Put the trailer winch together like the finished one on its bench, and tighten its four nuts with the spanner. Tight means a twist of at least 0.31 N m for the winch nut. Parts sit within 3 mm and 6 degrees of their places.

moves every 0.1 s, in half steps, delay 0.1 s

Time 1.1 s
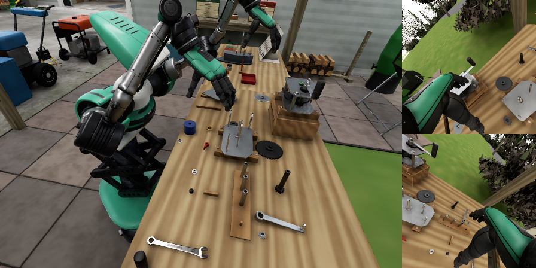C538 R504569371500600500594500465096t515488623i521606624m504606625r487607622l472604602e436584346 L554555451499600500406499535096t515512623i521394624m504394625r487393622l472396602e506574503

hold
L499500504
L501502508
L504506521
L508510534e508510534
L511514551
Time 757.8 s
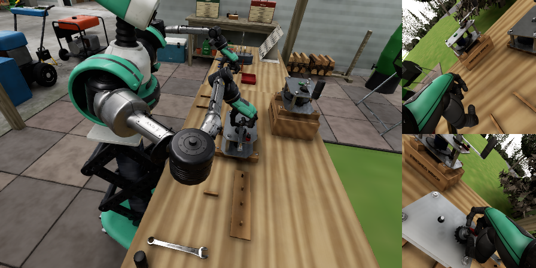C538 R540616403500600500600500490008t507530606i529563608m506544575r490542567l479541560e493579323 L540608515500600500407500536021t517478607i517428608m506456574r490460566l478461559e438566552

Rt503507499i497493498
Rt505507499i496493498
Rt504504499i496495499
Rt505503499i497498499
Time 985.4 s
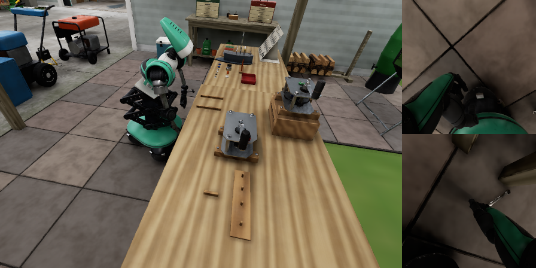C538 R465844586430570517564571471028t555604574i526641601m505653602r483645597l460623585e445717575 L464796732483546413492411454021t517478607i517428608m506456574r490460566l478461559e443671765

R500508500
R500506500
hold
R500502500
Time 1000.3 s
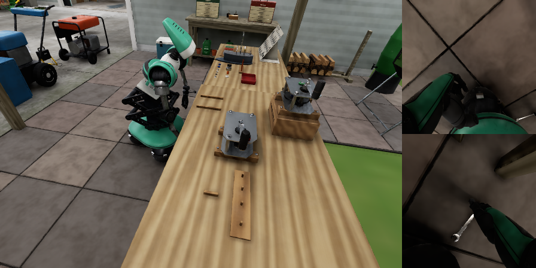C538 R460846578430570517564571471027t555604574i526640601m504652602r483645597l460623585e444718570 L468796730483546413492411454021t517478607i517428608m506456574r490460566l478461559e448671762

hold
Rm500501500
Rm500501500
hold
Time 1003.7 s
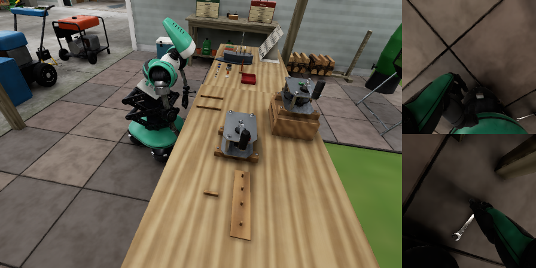C538 R461847578431570517565570471030t555604574i526641600m504657597r483645597l460623585e446718572 L468796730484546413492411454021t517478607i517428608m506456574r490460566l478461559e448671762

Rm500499502
Rm500499502
R496500501501500504500m500498503
Rm500497504
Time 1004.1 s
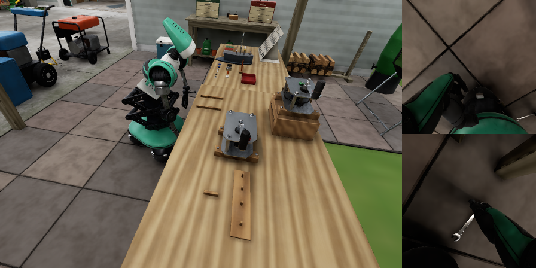C538 R461847578432571517565570471029t555604574i526641600m504656599r483645597l460623585e446718572 L468796730484546413492411454021t517478607i517428608m506456574r490460566l478461559e448671762

R496502499m500496505
Rm500496505
Rm501496505
hold
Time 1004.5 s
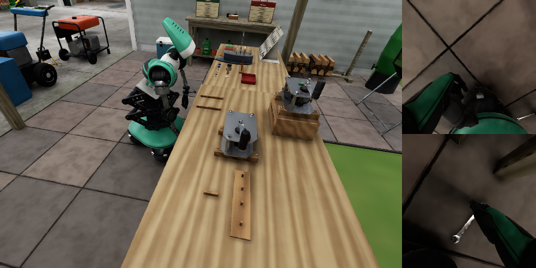C538 R462848578434573516567568470028t555604574i526641600m503653603r483645597l460623585e446718572 L468796730484546413492411454021t517478607i517428608m506456574r490460566l478461559e448671762

R490498500m502498502
Ri501500500m502498502
Rm502499501
R490492498i500500499
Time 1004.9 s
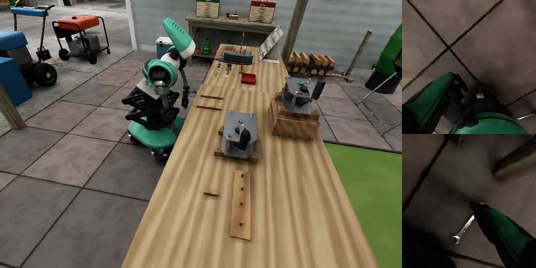C538 R462848578434574515568567470027t555604574i527640601m503653603r483645597l460623585e445718572 L468796730484546413492411454021t517478607i517428608m506456574r490460566l478461559e448671762

R490484500m503499501
R492476501i500500499
R498474500i500505494
R502476498500500500500
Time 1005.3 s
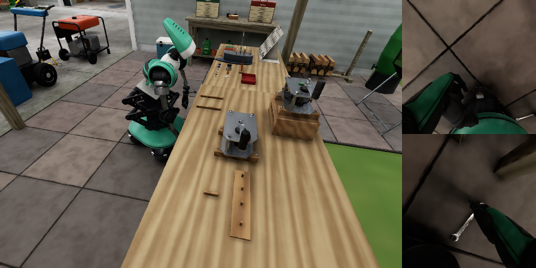C538 R461845578431571516565570471026t555604574i526638604m506652603r483645597l460623585e442718568 L468796730483546413492411454021t517478607i517428608m506456574r490460566l478461559e448671762

R504480499498500491500m500500499
R509480498493500480500m499500499
R515478497489500470500
R527474495487500459500m499499501
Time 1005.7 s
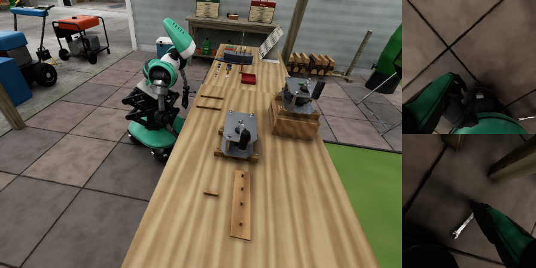C538 R463841577438577514571563469028t555604574i526641600m505652603r483645597l460623585e435716562 L468796730483546413492411454021t517478607i517428608m506456574r490460566l478461559e448671762

R542474493485500450500i501500500
R555478490483500446500m499499501
R561484487482500446500e463502522
R557488488482500452500i500500499
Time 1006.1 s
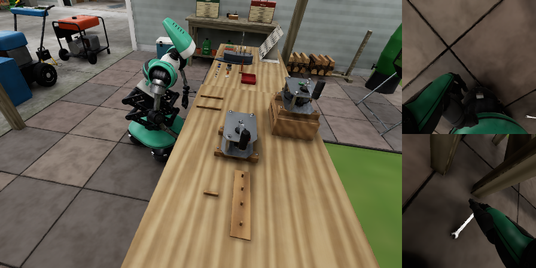C538 R473837575468595504588531463026t555604574i527640601m504651604r483645597l460623585e423714558 L468796730484546413492411454021t517478607i517428608m506456574r490460566l478461559e448671762

R549494489487500459500
R536498494491500470500m500501500
R523498496493500480500i500504495
R514500499496500489500i500506493m500502498
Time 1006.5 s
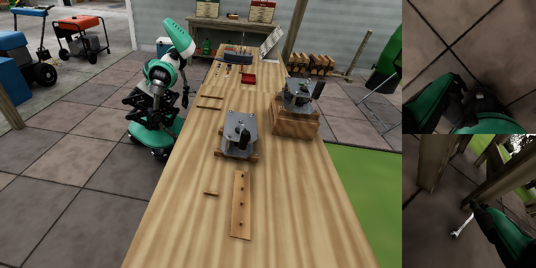C538 R484836572494600495592503462026t555604574i526638604m504652604r483645597l460623585e421716565 L468796730484546413492411454021t517478607i517428608m506456574r490460566l478461559e448671762

R511504498m500503497
R509506498m500503496
R509506498
R508504499
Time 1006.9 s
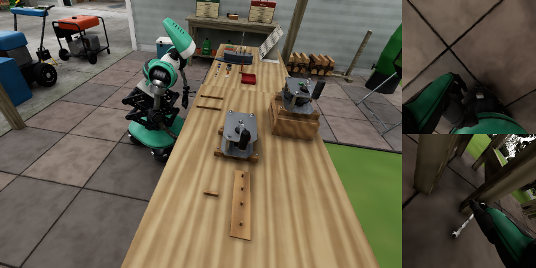C538 R485837572497600494592501461027t555604574i526641600m504652603r483645597l460623585e422717567 L468796730483546413492411454021t517478607i517428608m506456574r490460566l478461559e448671762

Rm501503496
hold
R504500499m502503497
hold
R502498498500498500500m502504496
R500496498m503505495
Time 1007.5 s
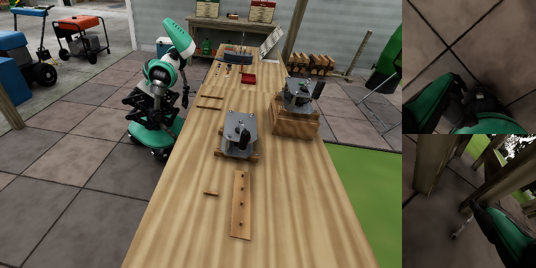C538 R486837572497600494592500461027t555604574i526641600m503651604r483645597l460623585e422717567 L468796730483546413492411454021t517478607i517428608m506456574r490460566l478461559e448671762

R498490500500498498500m503505494
R498480500499500496500
R498472500497500493500m501501499
R496464499497500493500m500504494
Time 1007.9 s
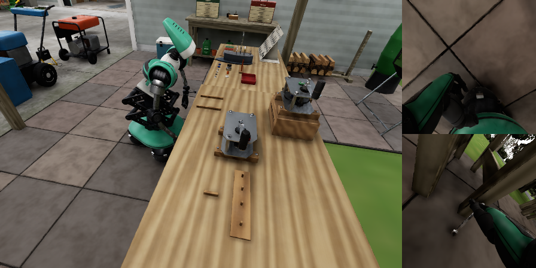C538 R486833572500600493592497462028t555604574i526641600m506653603r483645597l460623585e419716565 L468796730484546413492411454021t517478607i517428608m506456574r490460566l478461559e448671762

R498458502496500491500
R498454500496500487500m499504494
R500450500497500485500m499500499
R502446498495498485500m499503495
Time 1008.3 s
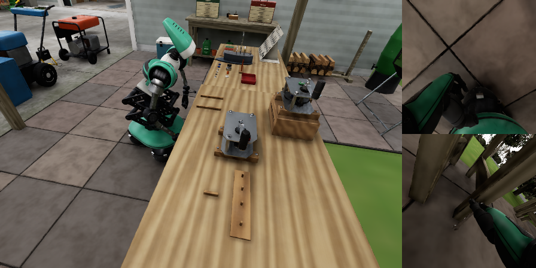C538 R485825572507599491592490462029t555604574i526641600m505654602r483645597l460623585e413713562 L468796730484546413492411454021t517478607i517428608m506456574r490460566l478461559e448671762

R504440501493500482500i501500500m499500499
R502438498493500482500i500500499m499505492
R502436500493500480500m499505492e474478477
R505436497493500480500i500500499m500505491
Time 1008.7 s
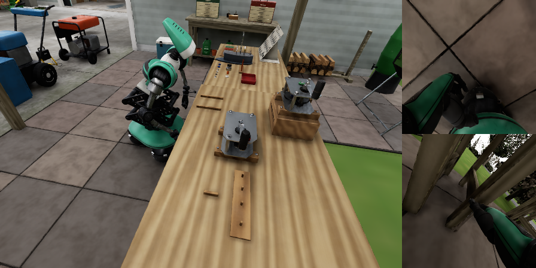C538 R486813571518597487590478463027t555604574i526639602m504653603r483645597l460623585e406709559 L468796730484546413492411454021t517478607i517428608m506456574r490460566l478461559e448671762

R506436499493500480500i501504494
R506436499493500480500m500501495
R507436497493500480500m500501497
R507436497493500480500m500500499
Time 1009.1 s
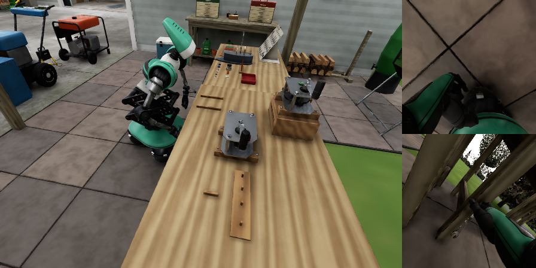C538 R488798571533593482586463464029t555604574i527640601m504656595r483645597l460623585e400704554 L468796730484546413492411454021t517478607i517428608m506456574r490460566l478461559e448671762

R507436497493500480500i500503496m500500501
R507438497493500480500m500500502
R507442497495500483500m500500502
R508446499495500485500m500499502
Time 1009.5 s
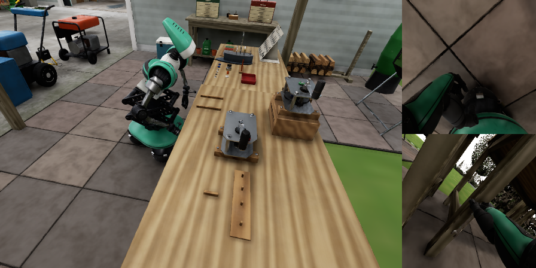C538 R490785570545587478580450466029t555604574i526641601m504656598r483645597l460623585e397700551 L468796730484546413492411454021t517478607i517428608m506456574r490460566l478461559e448671762

R506450499494500487500
R506454499496500487500m500499501
R504460499496500489500
R505466497496500491500
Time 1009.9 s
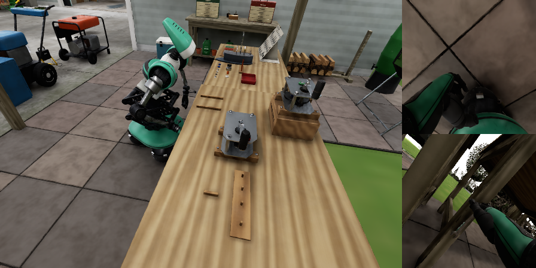C538 R492775570552582475575443468028t555604574i526641601m504653601r483645597l460623585e395697549 L468796730484546413492411454021t517478607i517428608m506456574r490460566l478461559e448671762

R505474497497500493500m500502498
R502484498499500496500
R502490500
R500496500500500498500m500501499
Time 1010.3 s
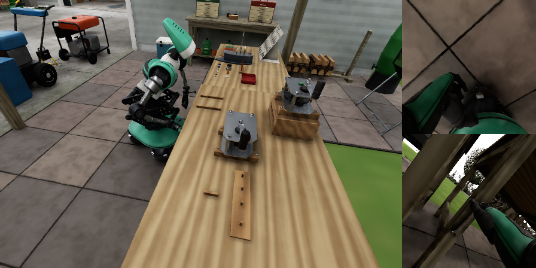C538 R493771569554580474573440468029t555604574i526641601m504655600r483645597l460623585e395696548 L468796730483546413492411454021t517478607i517428608m506456574r490460566l478461559e448671762

Rm500500501
hold
Rm500499502
hold
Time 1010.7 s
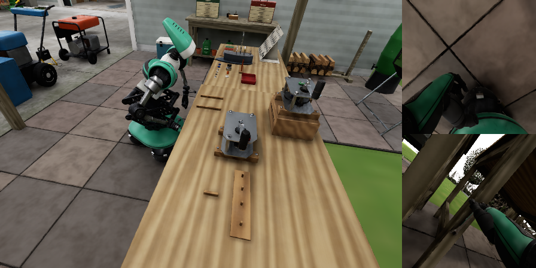C538 R493771569555580475573440468028t555604574i526641601m504654602r483645597l460623585e395696548 L468796730483546413492411454021t517478607i517428608m506456574r490460566l478461559e448671762

hold
Rm500499500
Rm500499500
R500498500m500501498 L502496498498500498500
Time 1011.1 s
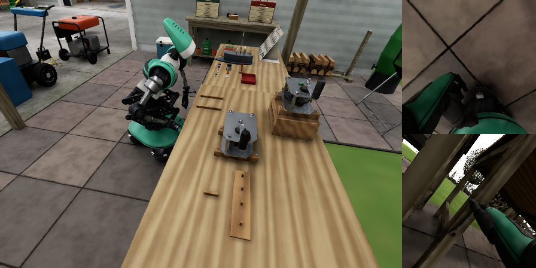C538 R493771569555580475573440468027t555604574i526641601m504651604r483645597l460623585e395696548 L468796730483546413492411454021t517478607i517428608m506456574r490460566l478461559e448671762

R500496500m500503497 L507490497499500496500
R500494500 L513482494496502489500
R500492500m500502497 L518474491495504485500t499501500i500499500
R500488502m500502497 L525466486492504478500
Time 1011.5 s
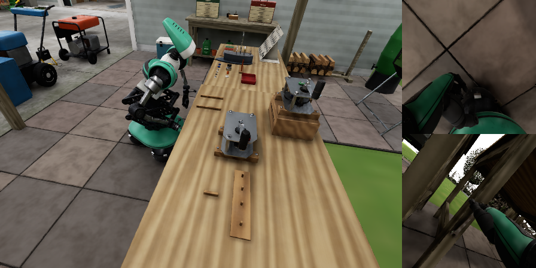C538 R493770569555580475573440468028t555604574i526641601m504653603r483645597l460623585e394696547 L471793729485545412485411457022t517478607i517428608m506456574r490460566l478461559e447669763

R500484502 L532458483491504474500t500501500
R500480502m500501499 L536452482489504472500
R500478500 L538450483487504469500t500501500i500499500
R500476502 L540450483487504469500
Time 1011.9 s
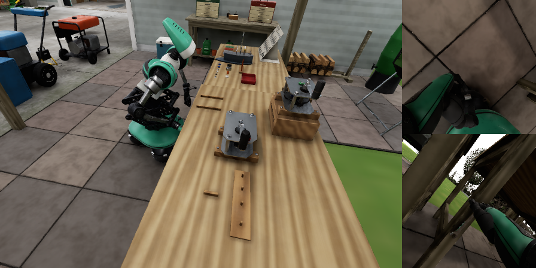C538 R493767570555580475573440468028t555604574i526641601m504653602r483645597l460623585e393694546 L478783725491542409466413464023t517479607i517427608m506456574r490460566l478461559e439665762

R500474502e500488488 L540450483487504469500t500501500i500499500
R502470502500500500500 L540448481487506469500
R502466502 L538448481488506467500t500501500i500499500
R499466504m501501500 L538450483488504467500
